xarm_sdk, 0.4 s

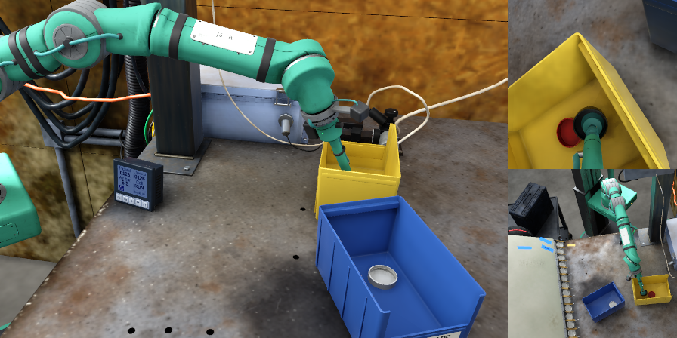R 732 -521 933, 41 -16 -90, -87 -35 -34, 0. Camera 90 -1052 1473, 50 70 -51, 82 -58 1
arm.set_servo_cartesian([732.3, -521.0, 933.1, -159.3, -16.4, -73.9])
arm.set_gripper_position(0)

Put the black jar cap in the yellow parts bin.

arm.set_servo_cartesian([735.5, -523.7, 914.5, -160.4, -15.6, -73.6])
arm.set_gripper_position(850)
